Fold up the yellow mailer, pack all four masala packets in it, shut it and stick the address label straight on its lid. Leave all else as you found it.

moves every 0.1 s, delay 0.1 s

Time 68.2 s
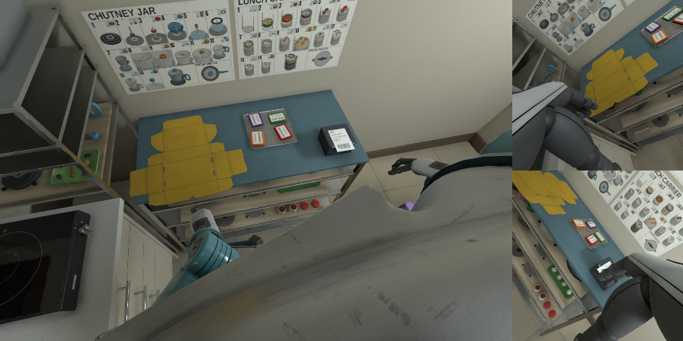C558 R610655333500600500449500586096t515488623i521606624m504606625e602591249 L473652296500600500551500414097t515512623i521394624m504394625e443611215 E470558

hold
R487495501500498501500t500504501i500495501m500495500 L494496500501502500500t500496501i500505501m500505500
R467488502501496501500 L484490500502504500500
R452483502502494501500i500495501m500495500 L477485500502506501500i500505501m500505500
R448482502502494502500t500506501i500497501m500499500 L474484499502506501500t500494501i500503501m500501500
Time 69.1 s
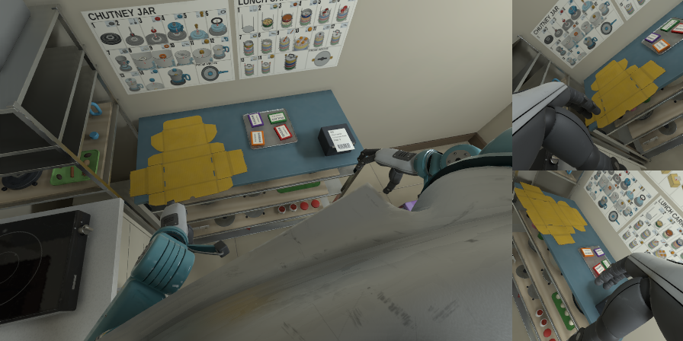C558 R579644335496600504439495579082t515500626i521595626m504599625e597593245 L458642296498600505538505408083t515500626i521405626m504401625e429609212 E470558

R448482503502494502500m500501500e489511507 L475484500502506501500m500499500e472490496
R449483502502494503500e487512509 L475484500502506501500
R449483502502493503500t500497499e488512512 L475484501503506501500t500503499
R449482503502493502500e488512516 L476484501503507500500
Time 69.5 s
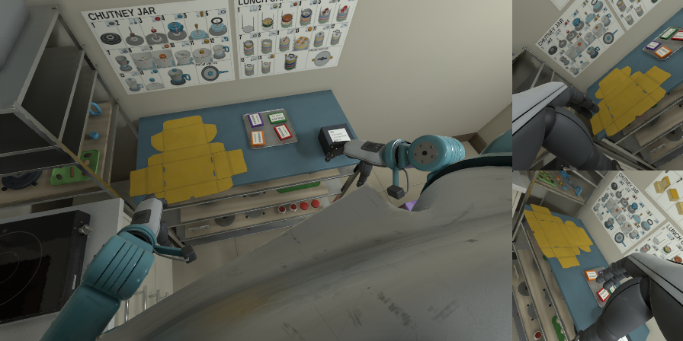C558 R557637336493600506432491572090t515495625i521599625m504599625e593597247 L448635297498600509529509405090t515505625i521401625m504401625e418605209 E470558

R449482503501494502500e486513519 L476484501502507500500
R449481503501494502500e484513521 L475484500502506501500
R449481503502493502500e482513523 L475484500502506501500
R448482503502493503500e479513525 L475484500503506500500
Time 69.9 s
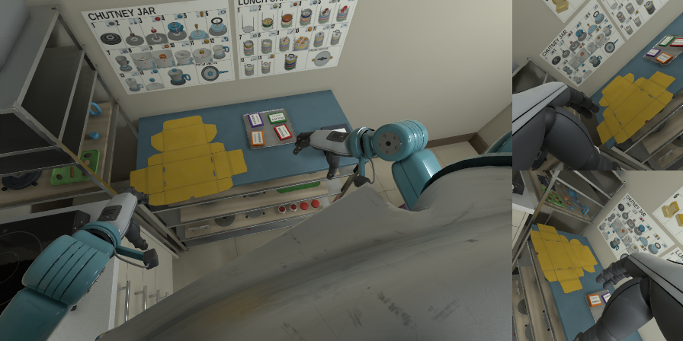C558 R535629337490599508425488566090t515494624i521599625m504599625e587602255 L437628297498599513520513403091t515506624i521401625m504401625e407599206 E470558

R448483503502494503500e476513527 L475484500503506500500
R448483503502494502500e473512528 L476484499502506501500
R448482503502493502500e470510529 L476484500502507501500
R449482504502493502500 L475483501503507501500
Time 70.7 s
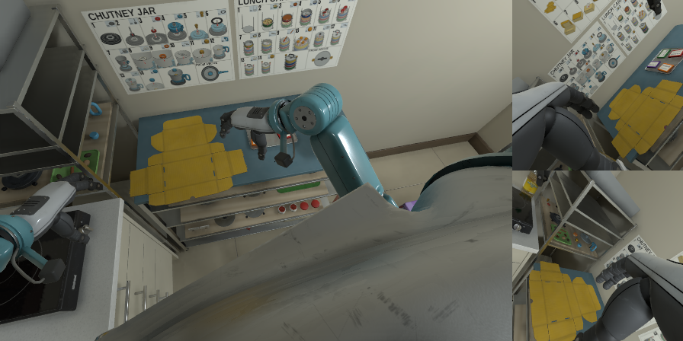C558 R491614340483598511416480550090t515494624i521599625m504599625e564610280 L416614297499598520501520402091t515506624i521401625m504401625e388581198 E470558

hold
hold
hold
hold
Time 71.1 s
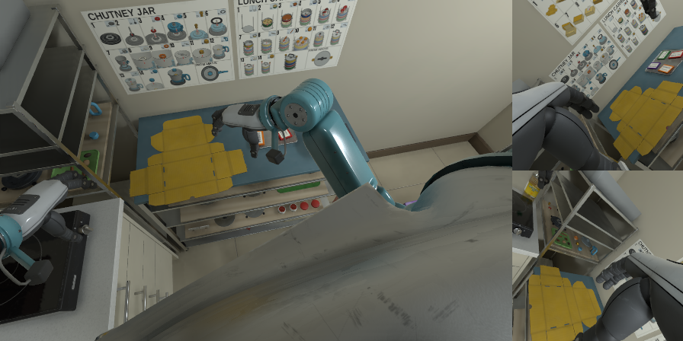C558 R489613340482598511415479549090t515494624i521599625m504599625e562609284 L415613297500598521500521402091t515506624i521401625m504401625e386579197 E470558

hold
L500501500
hold
L500501500
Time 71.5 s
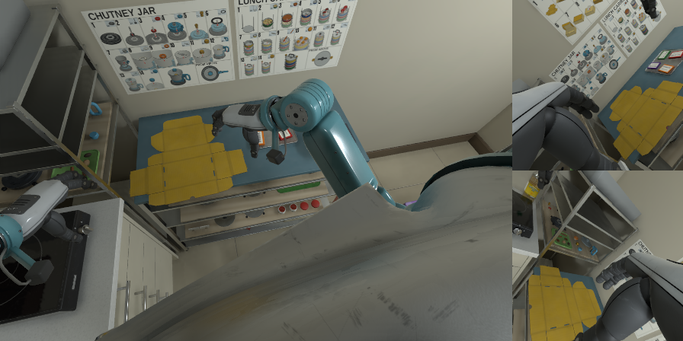C558 R489613340482598511415479549090t515494624i521599625m504599625e563609284 L415614297500598521500521402091t515506624i521401625m504401625e386579197 E470558

hold
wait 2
R500503499e504501501 L501503500
R500507499e508505503 L501508500e502510500
R501512500e509509505 L501512500e502516500
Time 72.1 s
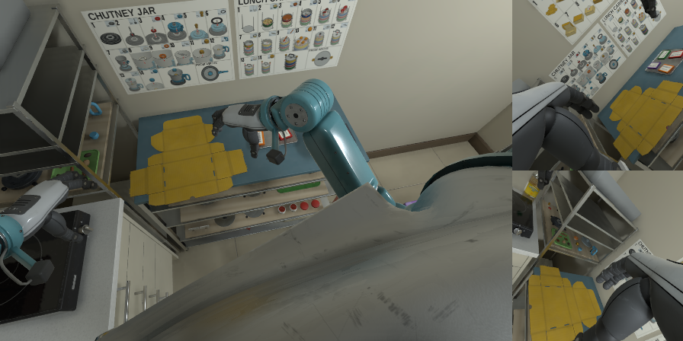C558 R489613340482598511415479549090t515494624i521599625m504599625e563609284 L415614297500598521500521402091t515506624i521401625m504401625e386579197 E470558

R500516500e508514506 L500516500e502519500
R500520500e507517505 L500519501e501522500
R500524500e508519504 L500524500e502524500
R500527500e508519502 L500527500e503526499
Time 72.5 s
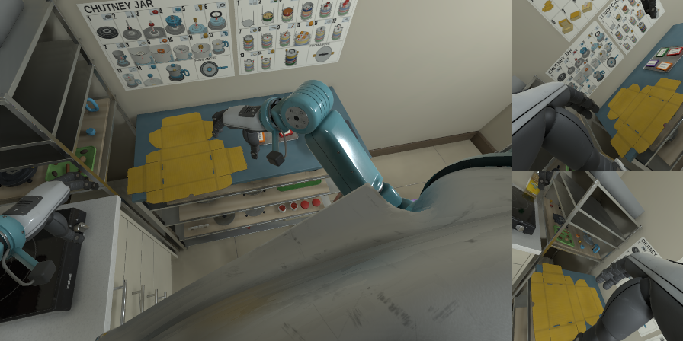C558 R489614340482598511415479549090t515494624i521599625m504599625e567608286 L415614297500598521500521402091t515506624i521401625m504401625e387580196 E470558

R500524500e506519502 L500525500e502524499
R500521500e504519503 L500521500e501522500
R500520501e504519503 L500519500e500522500
R500521501e504519503 L500521500e501523500
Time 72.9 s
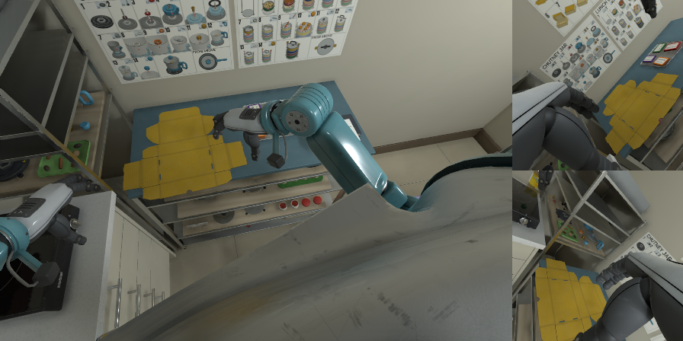C558 R489615339482598510415479549090t515494624i521599625m504599625e569607287 L415616297500598521500521402091t515506624i521401625m504401625e388581196 E470558

R500522500e504519503 L500522500e501523500
R500521500e503519503 L500521500e500522501
R500521500e503519503 L500521500e500522501
R500520500e503519503 L500520500e500522501
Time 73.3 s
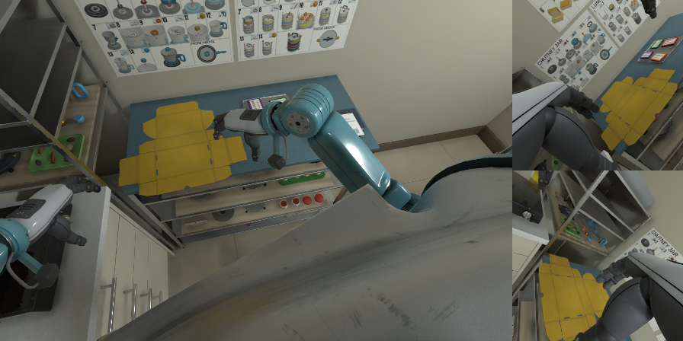C558 R489615339482598511415479549090t515494624i521599625m504599625e571606287 L416616296500598521500521402091t515506624i521401625m504401625e389582195 E470558

R500521500e503519502 L500522500e500522500
R500521500e503519502 L500521500e500522500
R500520500e503519503 L500520500e500522501
R500520500e503519503 L500520500e500522501
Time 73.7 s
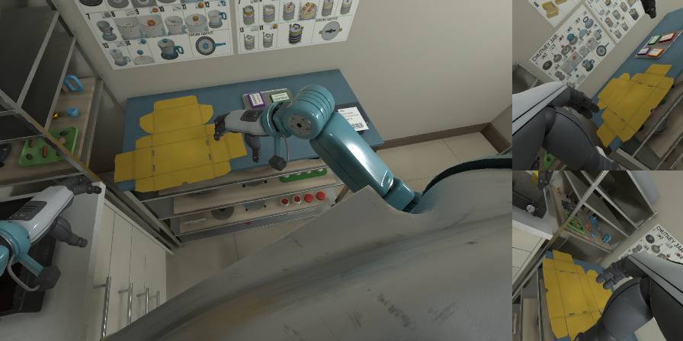C558 R490615338482598511415479549090t515494624i521599625m504599625e573606288 L416616296500598521500521402091t515506624i521401625m504401625e390583194 E470558

R500520500e503519503 L500520500e500522501
R500521500e503519503 L500521500e500522501
R500521500e503519503 L500521500e500522501
R500521500e503519503 L500521500e500522500
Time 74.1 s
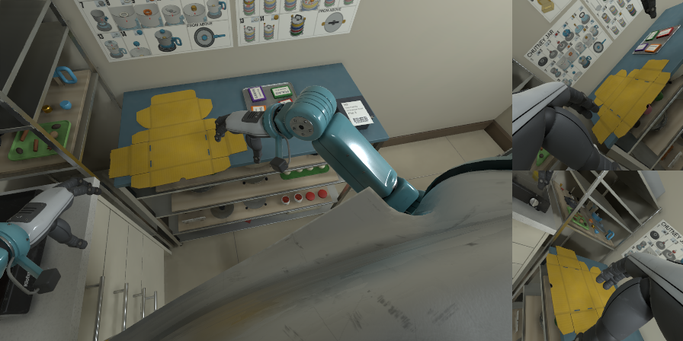C558 R490615337482598511415479549090t515494624i521599625m504599625e575605288 L417616295500598521500521402091t515506624i521401625m504401625e390583194 E470558

R500521500e503519503 L500520500e499521501
R500521500e503519503 L500521500e499522501
R500520500e503519504 L500521500e500522501
R500520500e503519504 L500521500e500522500
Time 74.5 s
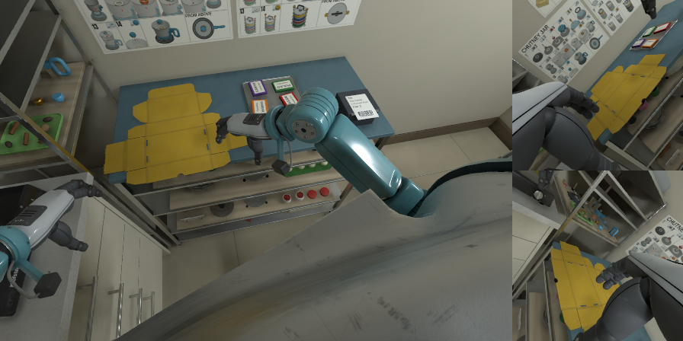C558 R491615336482598511415479549090t515494624i521599625m504599625e577604288 L417616293500598521500521402091t515506624i521401625m504401625e391583193 E470558

R500521500e504519504 L500520500e500522500
R500520500e504518505 L500520500e500522501
R500517500e504518506 L500518500e499522501
R500513500e503517508 L500513500e498520502
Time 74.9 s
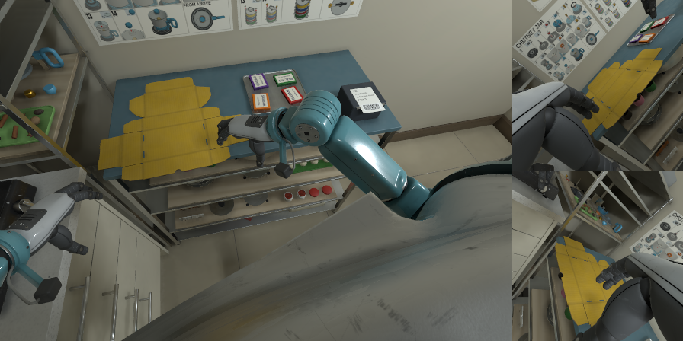C558 R492615334482598511415479549090t515494624i521599625m504599625e579603288 L418616292500598521500521402091t515506624i521401625m504401625e392584191 E470558

R500509500e503510507 L500508500e499514501
R498502500e500500498 L500500500
hold
hold
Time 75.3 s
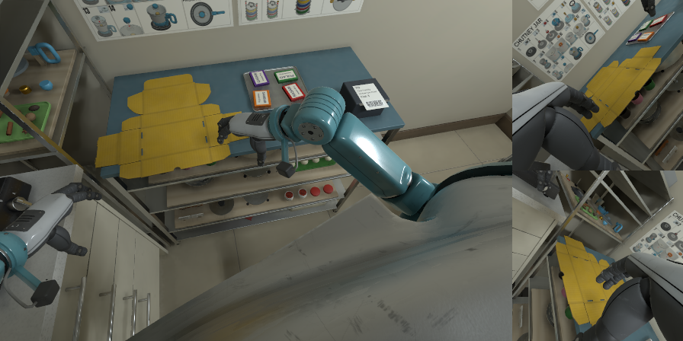C558 R492613334482598511415479549090t515494624i521599625m504599625e581602290 L419615291500598521500521402091t515506624i521401625m504401625e392584191 E470558

hold
hold
hold
hold
R500500500 L500500500
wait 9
R500500500 L500500500
hold
hold
hold
hold
E509498
E533493
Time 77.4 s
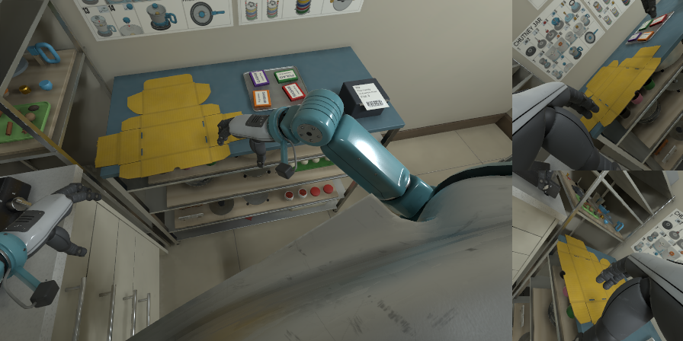C558 R492614334482598511415479549090t515494624i521599625m504599625e580603289 L419615291500598521500521402091t515506624i521401625m504401625e392584190 E470558

E564487
E590481
E598479
E585482
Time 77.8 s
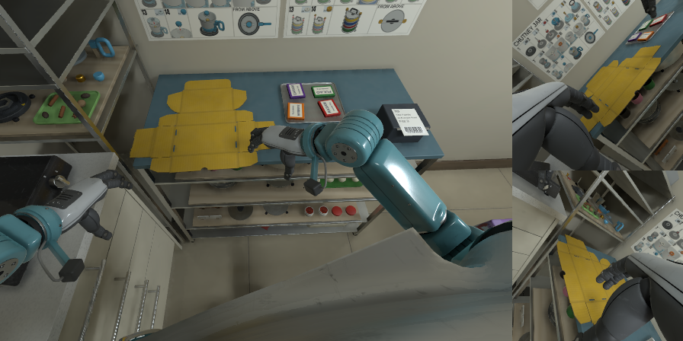C555 R514615332485598514428479566090t515494624i521599625m504599625e590603270 L433615307504598521479521405091t515506624i521401625m504401625e385584215 E482556

E555488
hold
hold
hold
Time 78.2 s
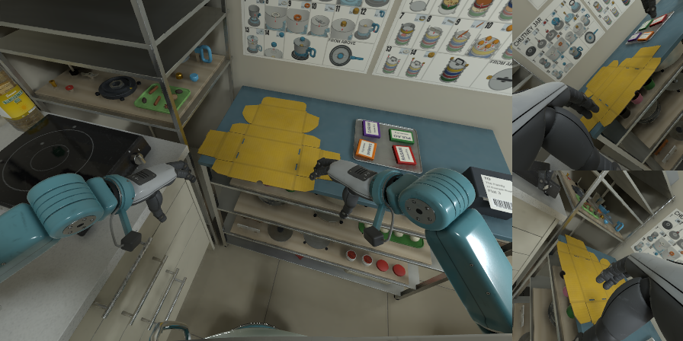C552 R542616324490598518450479584090t515494624i521599625m504599625e597604242 L457616323510598518452521415091t515506624i521401625m504401625e384585248 E499552

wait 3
E499500
E486499
E461496
E428492
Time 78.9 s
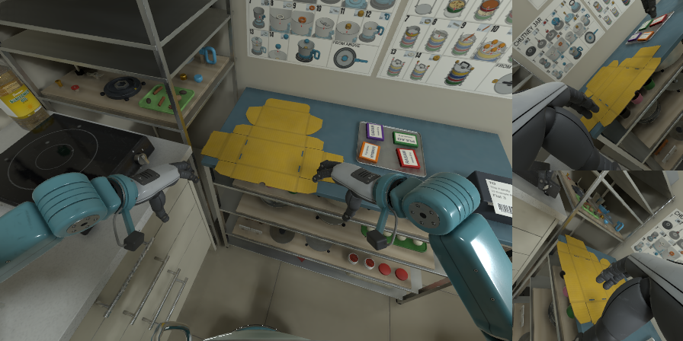C552 R542616324490598518450479584090t515494624i521599625m504599625e597605242 L457617323510598518452521415091t515506624i521401625m504401625e384585248 E499552

E397488
E372485
E355483
E348482
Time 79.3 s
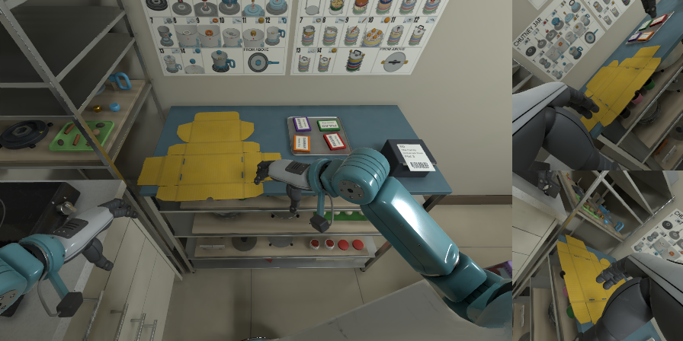C549 R505617332484598513422479559090t515494624i521599625m504599625e586605277 L426617299502598521488521403091t515506624i521401625m504401625e387586202 E477549

E351482
E364484
E386486
E416490
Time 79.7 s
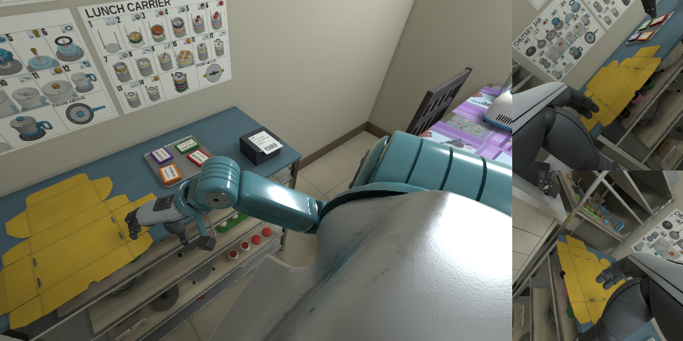C545 R444618312479598500402479499090t515494624i521599625m504599625e542607318 L401619238489598518550521416091t515506624i521401625m504401625e429588138 E440545

E451494
hold
hold
hold
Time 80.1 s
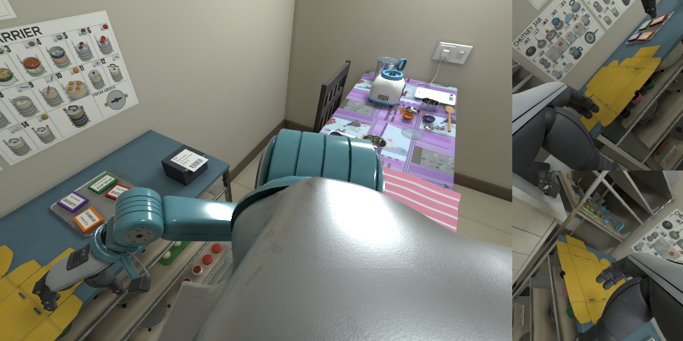C543 R423619292480598494406479471090t515494624i521599625m504599625e515607326 L403619209485598514571521433091t515506624i521401625m504401625e458588121 E423543

hold
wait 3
E509500
E526500
E549499
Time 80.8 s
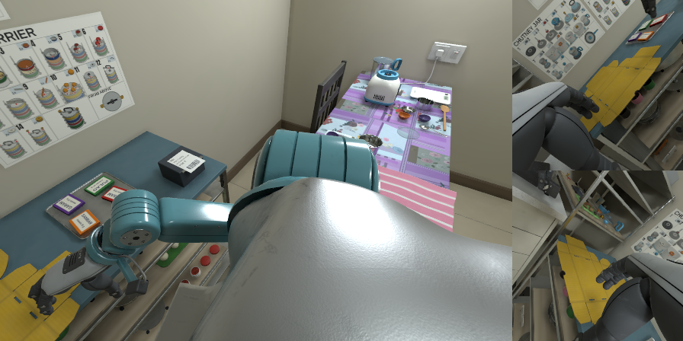C543 R423619292480598494406479471090t515494624i521599625m504599625e515607326 L403619209485598514572521433091t515506624i521401625m504401625e458588121 E423543

E573499
E596498
E617498
E636497
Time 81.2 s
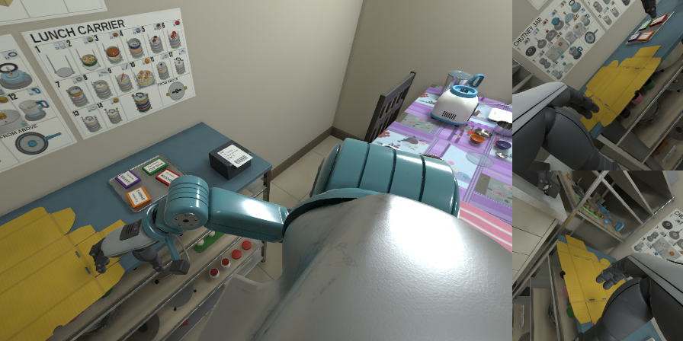C542 R442619311479598500402479498090t515494624i521599625m504599625e541608318 L401619237489598518551521416091t515506624i521401625m504401625e430588137 E439543

E652497
E665497
E674497
E679497
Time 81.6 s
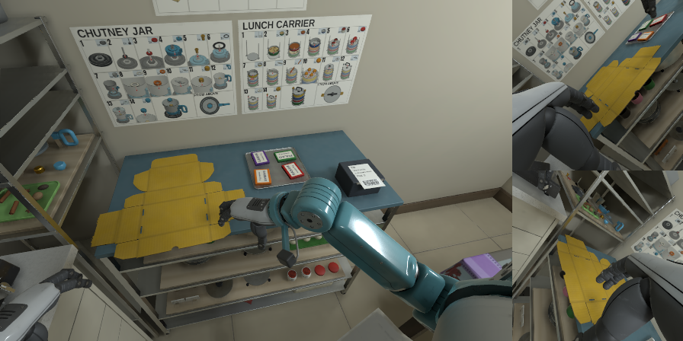C542 R502619330483598512420479556090t515494624i521599625m504599625e585608278 L424620295502598521491521403091t515506624i521401625m504401625e388589197 E475542

E681497
E678497
E672497
E662497
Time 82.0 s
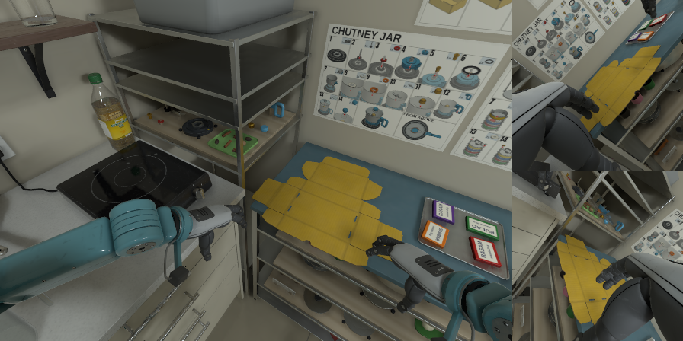C541 R572619300497598520484479596090t515494624i521599625m504599625e594608204 L493620330516598513425521438091t515506624i521401625m504401625e398589287 E521541

E649497
E632497
E612498
E590498
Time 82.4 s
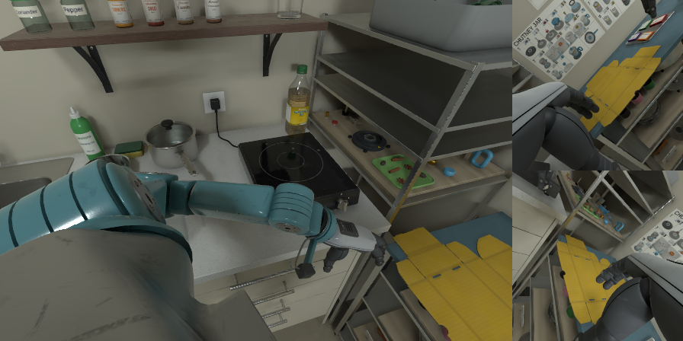C540 R601619240510598518548479585090t515494624i521599625m504599625e557608152 L557620314521598500402521499091t515506624i521401625m504401625e456589340 E560540

E565499
E540499
hold
hold
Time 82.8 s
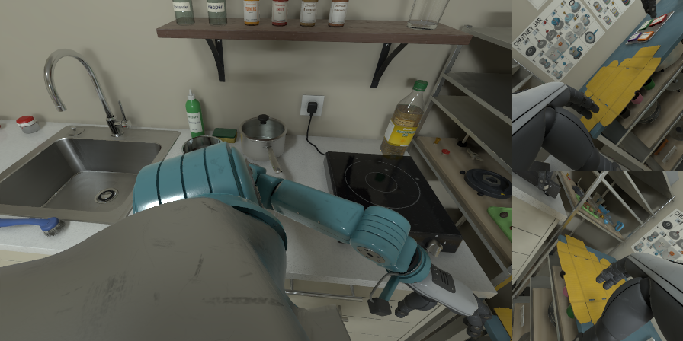C540 R598620207516598513573479565090t515494624i521599625m504599625e528608138 L581620291520598493407521531091t515506624i521401625m504401625e495589348 E579540

hold
hold
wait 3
E491502
E469505
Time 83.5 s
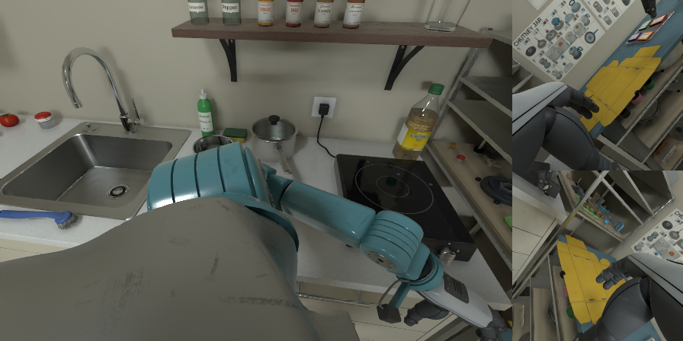C540 R598620205516598513575479563090t515494624i521599625m504599625e526608137 L583620289520598493408521533091t515506624i521401625m504401625e498589348 E580540

E439509
E407514
E380518
E359521
